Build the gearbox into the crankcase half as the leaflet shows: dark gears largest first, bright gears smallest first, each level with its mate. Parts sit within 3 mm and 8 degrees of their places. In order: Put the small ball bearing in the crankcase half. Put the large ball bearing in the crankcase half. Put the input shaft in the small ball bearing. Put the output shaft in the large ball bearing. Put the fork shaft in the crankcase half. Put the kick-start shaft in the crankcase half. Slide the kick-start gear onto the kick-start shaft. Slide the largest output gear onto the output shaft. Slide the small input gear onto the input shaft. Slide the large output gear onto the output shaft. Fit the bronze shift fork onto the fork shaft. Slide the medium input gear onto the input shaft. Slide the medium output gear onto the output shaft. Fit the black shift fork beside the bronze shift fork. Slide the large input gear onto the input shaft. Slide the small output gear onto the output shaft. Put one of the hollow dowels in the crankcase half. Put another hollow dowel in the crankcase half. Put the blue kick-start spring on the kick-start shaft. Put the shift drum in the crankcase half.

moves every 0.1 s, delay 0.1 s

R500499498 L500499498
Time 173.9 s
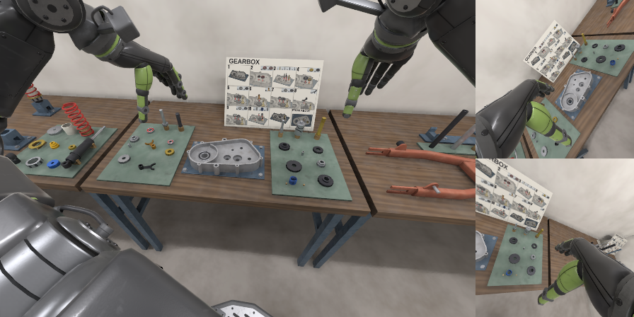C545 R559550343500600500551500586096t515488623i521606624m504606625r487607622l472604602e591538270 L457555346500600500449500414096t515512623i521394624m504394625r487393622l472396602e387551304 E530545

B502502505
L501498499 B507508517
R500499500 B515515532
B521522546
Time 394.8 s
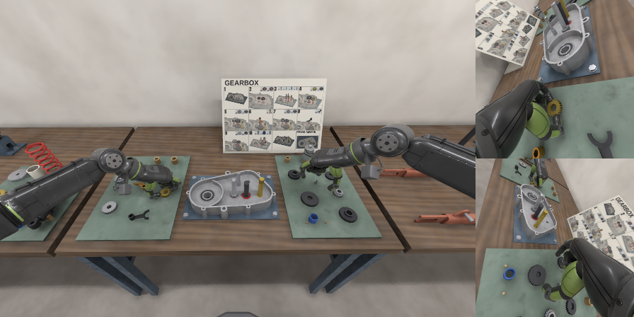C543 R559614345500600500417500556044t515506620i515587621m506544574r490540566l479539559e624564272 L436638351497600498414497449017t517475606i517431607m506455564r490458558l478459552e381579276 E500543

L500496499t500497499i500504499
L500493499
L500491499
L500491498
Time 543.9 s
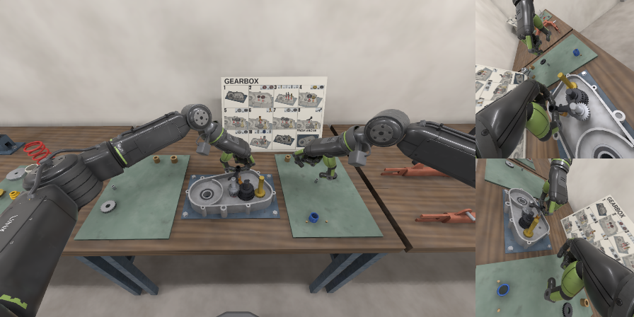C543 R555607346500600500423500564030t515516607i516578607m506543574r490540566l479539559e623560274 L501615355502600498400502490005t517468607i518440608m506455563r490457556l478458551e420572307 E500543

L499501499t501496498
L499502499
L499502499
L499501499
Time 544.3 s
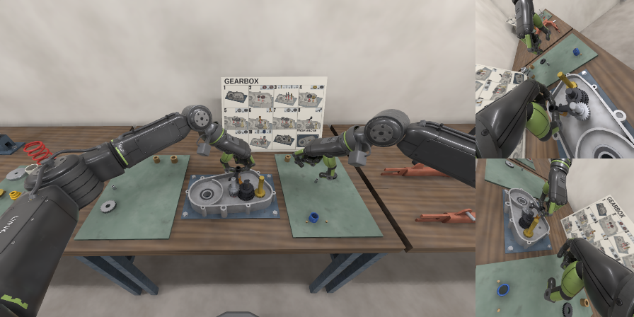C543 R555607346500600500423500564030t515516607i516578607m506543574r490540566l479539559e623560274 L501616355502600498400502490005t517468607i518440608m506455563r490457556l478458551e420573307 E500543

L499502499
hold
L499500499t501497499i501505497
Lt501498499i501504498m500500501r500500501
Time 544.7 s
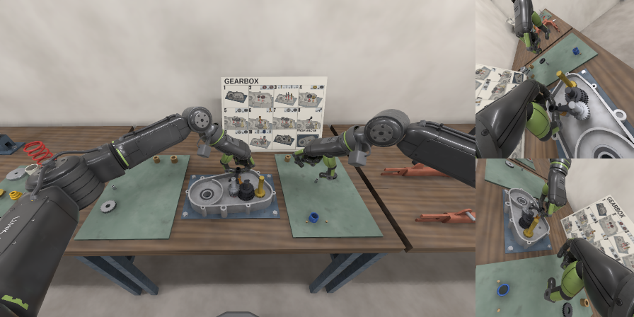C543 R555607346500600500423500564030t515516607i516578607m506543574r490540566l479539559e623560274 L501617355502600498400502490005t517468607i518440608m506455563r490457556l478458551e420573307 E500543

Lt500499499i500503498m500501503r500500502l501501502
Lr500501503
Li501503498m500501503l501501502
L500499499
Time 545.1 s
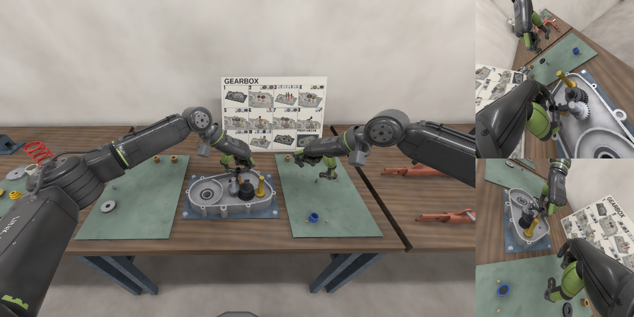C543 R555607346500600500423500564030t515516607i516578607m506543574r490540566l479539559e623560274 L501617355502600498400502490005t518468606i518440608m506456565r490458558l478459553e420573307 E500543

Li501504498e500497500
L499499499t500498499
hold
hold
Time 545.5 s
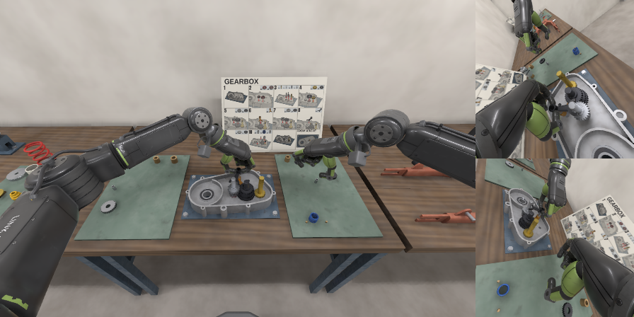C543 R555608346500600500423500564030t515516607i516578607m506543574r490540566l479539559e623560274 L501618355502600498400502490005t518468606i518440608m506456567r490458559l478459553e420573307 E500543

L499501499500501499500
L499503499m500499499
L499505499499502499500
L499505499499502499500r500500499
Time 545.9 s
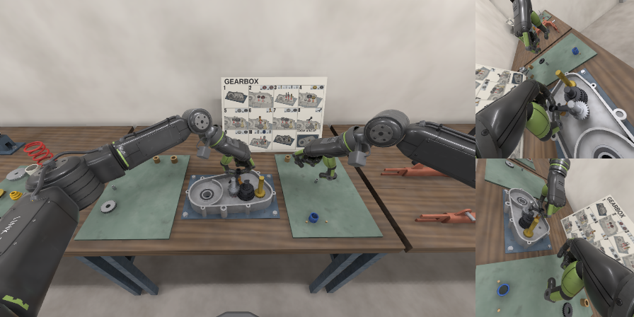C543 R555608346500600500423500564030t515516607i516578607m506543574r490540566l479539559e623560274 L501619355503600497400503491005t518468606i518440608m506456566r490458559l478459553e420574307 E500543

L499505499m500500499l500500499
L499504499i501505498r500499499
Lt500497499
Lm500500499
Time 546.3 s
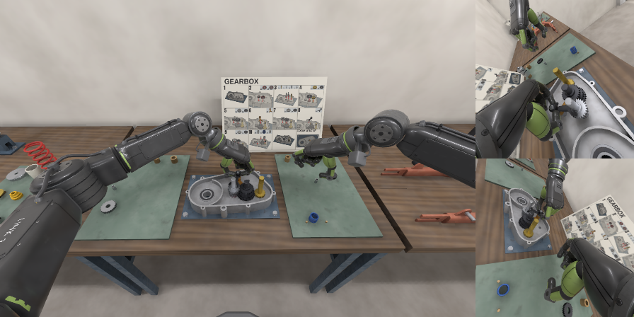C543 R555608346500600500423500564030t515516607i516578607m506543574r490540566l479539559e623560274 L501621355503600496400503493005t518468606i519440608m506455565r490458558l478459553e421575306 E500543

Lr500500499
Li500505497l500499499
Lm500500499
Lr500499499
